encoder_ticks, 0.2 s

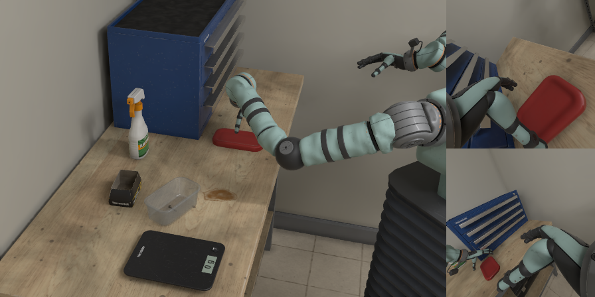R joints 94 50 -71 142 59 -95 -163, 389 44 279, 26 87 -42, 94 -33 -9, 81, tips 13 -10 103, 18 89 104, 3 90 105. L joints 44 49 -10 74 -140 90 114, 594 367 70, 8 11 -99, -72 70 2, 81, tips 13 22 97, 18 -101 97, 3 -102 98. Torso joints 285. Camera -782 1320 1026, 71 -46 -53, -53 -85 3
3117,2612,1244,3668,2722,972,195,81,13,-10,103,18,89,104,3,90,105,2544,2603,1933,2887,458,3070,3351,81,13,22,97,18,-101,97,3,-102,98,285

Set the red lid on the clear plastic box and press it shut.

3117,2612,1244,3668,2722,972,195,81,13,-10,103,18,89,104,3,90,105,2538,2601,1935,2887,459,3065,3349,81,13,22,97,18,-101,97,3,-102,98,285
